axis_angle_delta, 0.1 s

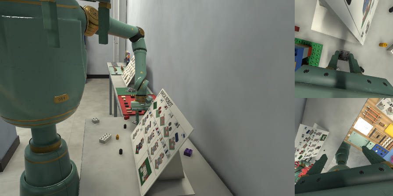R 451 -147 528, 0 0 -100, 0 -100 0, 110. L 227 415 48, 20 -18 -96, -68 -74 0, 31. Base. Camera 797 -432 567, -51 79 -34, 83 55 6

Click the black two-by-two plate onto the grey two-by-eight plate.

right position: 0.0 0.0 0.0
left position: 0.0 0.0 0.5; rotation: -0.89 0.39 0.24 0.3; gripper: 0.0
base: 0.0 0.0 0.0
